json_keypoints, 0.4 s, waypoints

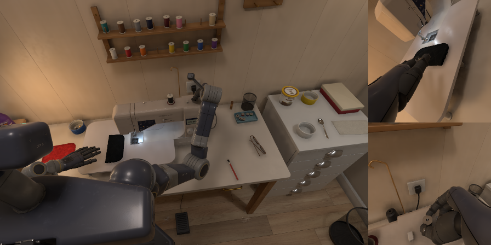R 552 -458 1062, 34 46 -82, 79 -62 -2, 6, tips 16 33 124, 15 63 125, 6 44 68, -10 42 60, -21 41 55. L 363 123 842, 15 -7 -99, -70 70 -15, 29, tips 56 -104 74, 27 -144 97, 4 -153 101, -18 -145 98, -40 -123 85. Base. Camera -173 -343 1749, 64 -5 -77, -12 -99 -4
{"right": {"points": [511.3, -513.6, 1160.0, 542.3, -450.5, 1062.0, 562.5, -466.2, 1061.5], "thumb": [15.9, 32.9, 124.5], "index": [15.2, 63.4, 125.4], "middle": [6.4, 43.6, 67.5], "ring": [-9.9, 41.8, 60.4], "little": [-21.4, 40.6, 54.7]}, "left": {"points": [345.9, 131.2, 960.9, 346.1, 140.0, 838.6, 380.8, 105.6, 846.2], "thumb": [55.7, -104.0, 74.2], "index": [26.7, -143.7, 97.0], "middle": [4.4, -153.2, 101.5], "ring": [-17.5, -145.0, 97.6], "little": [-39.7, -122.6, 85.2]}, "base": [0.0, 0.0, 0.000]}

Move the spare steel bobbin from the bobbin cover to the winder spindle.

{"right": {"points": [511.3, -513.8, 1157.8, 544.6, -452.3, 1059.7, 560.4, -464.6, 1059.4], "thumb": [16.2, 37.1, 123.5], "index": [15.7, 58.8, 124.3], "middle": [6.4, 43.7, 67.8], "little": [-21.2, 40.6, 54.7]}, "left": {"points": [345.8, 131.3, 960.9, 346.1, 139.8, 838.7, 380.6, 105.6, 846.2], "thumb": [55.8, -104.2, 74.3], "index": [26.9, -143.2, 97.6], "middle": [4.4, -153.2, 101.4], "ring": [-17.7, -144.6, 97.9], "little": [-39.7, -122.5, 85.3]}, "base": [0.1, 0.0, 0.000]}
